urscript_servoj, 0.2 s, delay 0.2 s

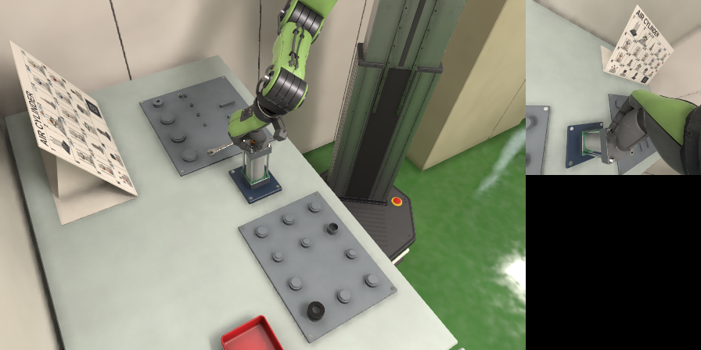R joints 12 28 89 -112 81, 407 -411 159, -21 20 -96, -9 -98 -18, 0, tips 15 39 123, 16 55 123, 6 45 63, -11 43 56. Torso joints 945. Base. Camera 1085 -335 881, -64 -5 -77, -11 99 3
servoj([0.2027, 0.4899, 1.5496, -1.9531, 1.4216])
rq_move(255)
set_thumb([0.015, 0.039, 0.123])
set_index([0.016, 0.055, 0.123])
set_middle([0.006, 0.045, 0.063])
set_ring([-0.011, 0.043, 0.056])
set_torso([0.945])
set_base([0.000, 0.000, 0.0000])

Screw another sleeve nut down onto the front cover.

servoj([0.2106, 0.4880, 1.5410, -1.9650, 1.4404])
rq_move(252)
set_thumb([0.015, 0.036, 0.123])
set_index([0.017, 0.058, 0.123])
set_middle([0.006, 0.045, 0.064])
set_base([0.000, 0.000, 0.0001])
